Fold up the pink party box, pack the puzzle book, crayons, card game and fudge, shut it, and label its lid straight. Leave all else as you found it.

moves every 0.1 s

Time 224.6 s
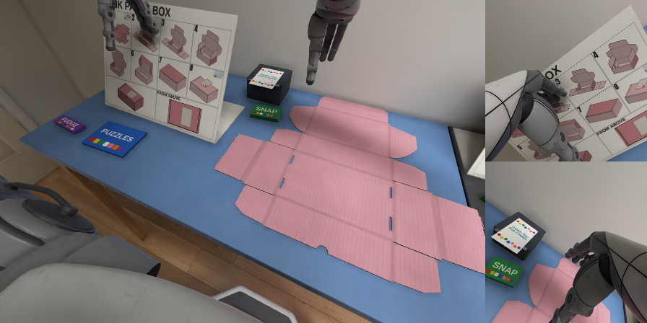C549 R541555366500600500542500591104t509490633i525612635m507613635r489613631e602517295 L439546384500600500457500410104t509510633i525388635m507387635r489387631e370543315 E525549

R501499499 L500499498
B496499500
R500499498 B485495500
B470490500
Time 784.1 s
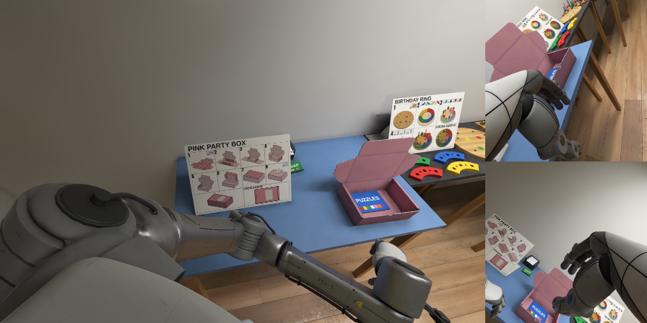C546 R635567270484588545469453582048t513519634i525583635m507583635r489584631e625525148 L599663298504600504437506422064t512490634i525410635m507409635r489408631e500631311 E535546

hold
hold
hold
hold
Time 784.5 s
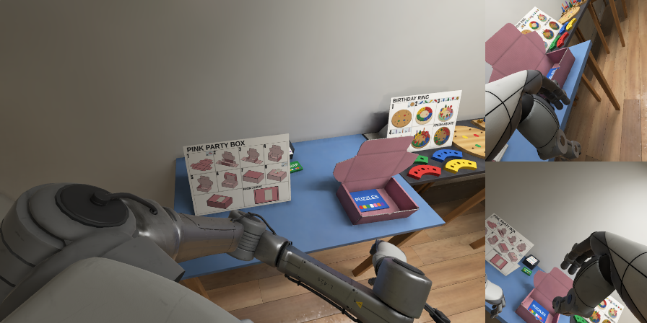C546 R634567270484588544469453582048t513519634i525583635m507583635r489584631e624525148 L598663298504600504437506422064t512490634i525410635m507409635r489408631e499631311 E534546

hold
L488492510501501499500
L480487519502502498500t499503500i500496500m500496500r500496500
L477486524502502497500t499506500i500492500m500492500r500493500
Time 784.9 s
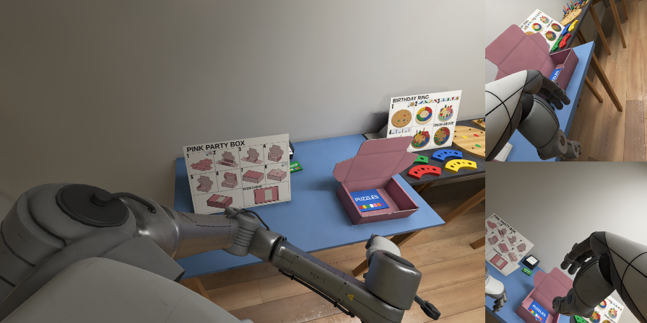C546 R634567270484588545469453582048t513519634i525583635m507583635r489584631e624525148 L594661303506600506436508423066t512490634i525409635m507408635r489407631e495631315 E534546

L476487524t498509500i500490500m500490500r500490500e477498522
L476486524502501498500t499508500i500492500m500492500r500492500
L477485524502502498500
L475485524502502498500
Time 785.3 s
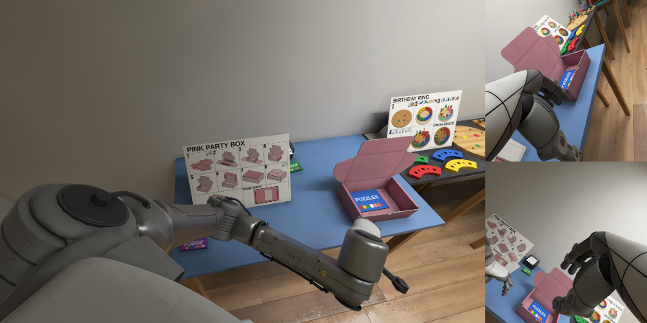C546 R634567270484588544469453582048t513519634i525583635m507583635r489584631e624525148 L585655313510599508435512425086t510500634i525398635m507398635r489397631e484631323 E534546

L473485524502502497500t500501500e471495520
L472484526502502497500e469492522
L471483529502502497500e468491522
L469482530503502497500e465489521
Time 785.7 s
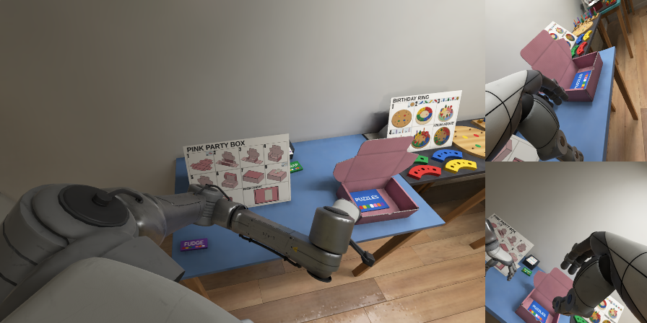C546 R634567270484588544469453582048t513519634i525583635m507583635r489584631e624525148 L573648325515598511433518428087t510501634i525398635m507398635r489397631e469628333 E534546

L469480530503502497500
L468480531502502497500
L467481532502502497500
L467481533503503497500e456479517
